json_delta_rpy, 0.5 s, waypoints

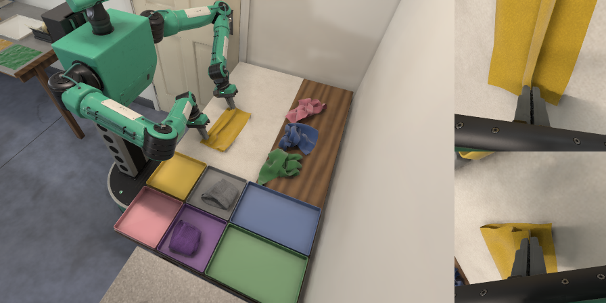R 442 33 37, 42 -2 -91, -91 5 -42, 2. L 475 277 40, 42 -3 -91, -91 5 -42, 2. Base. Camera 894 -695 1013, -26 56 -79, 91 42 0

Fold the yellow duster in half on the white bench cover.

{"right": {"position": {"x": -5.1, "y": -1.0, "z": -8.1}, "rotation": {"roll": 0.0, "pitch": -0.9, "yaw": 0.0}, "grip": 0.00}, "left": {"position": {"x": -3.8, "y": 1.0, "z": -7.4}, "rotation": {"roll": 0.2, "pitch": -1.2, "yaw": 0.0}, "grip": 0.00}, "base": {"forward": 0.0, "left": -0.1, "turn_left": 0.0}}
